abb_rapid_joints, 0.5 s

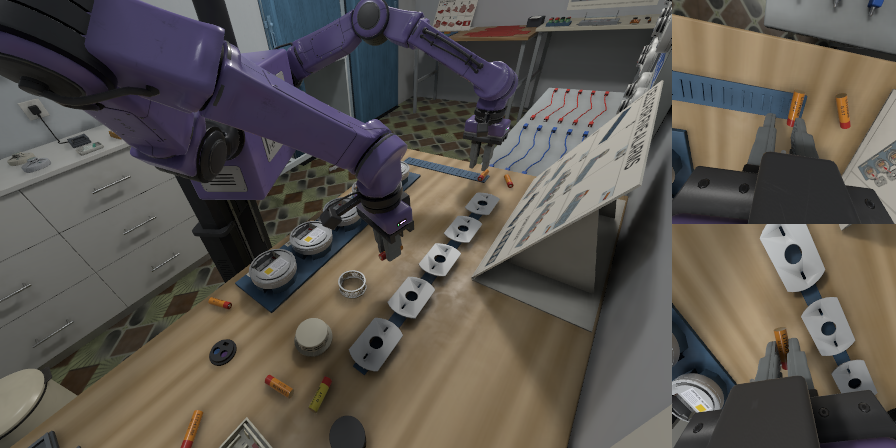R joints 161 43 8 130 -45 -51 12, 405 -255 86, 8 12 -99, 66 -75 -3, 13. L joints 116 1 24 60 -5 -72 103, 628 134 49, -1 0 -100, 87 -49 -1, 21. Torso joints 731. Base. Camera 435 -666 485, -23 75 -62, 97 19 -13
T_ROB_R: MoveAbsJ [160.8,42.9,8.4,130.2,-45.1,-50.6,12.0], vmax, fine, tool0;
T_ROB_R: g_MoveTo 12.9;
T_ROB_L: MoveAbsJ [115.8,1.2,23.7,59.7,-4.9,-71.9,103.0], vmax, fine, tool0;
T_ROB_L: g_MoveTo 21.3;
Set_torso [730.8];
Set_base [0.0,0.0,0.0];

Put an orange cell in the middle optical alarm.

T_ROB_R: MoveAbsJ [160.7,42.9,8.5,130.1,-45.1,-50.6,12.0], vmax, fine, tool0;
T_ROB_R: g_MoveTo 7.1;
T_ROB_L: MoveAbsJ [111.3,0.3,23.6,52.9,-4.3,-73.6,101.7], vmax, fine, tool0;
